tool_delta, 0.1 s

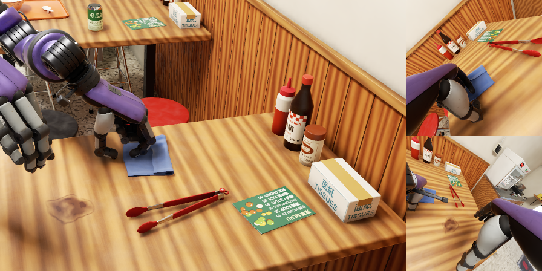R -381 640 958, 0 100 0, 91 0 -40, 168, tips 26 -18 216, 37 182 218, 7 183 219, -22 184 213, -49 181 180. L -163 850 1232, 0 100 1, -98 0 -20, 14, tips 29 -54 196, 30 -112 198, 11 -76 130, -17 -70 116, -37 -68 104. Camera 856, 4 53 85, 100 -8 0

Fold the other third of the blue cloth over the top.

R500500500 L500500502500500500501t500500500i500501500m500500500r500500500l500500500
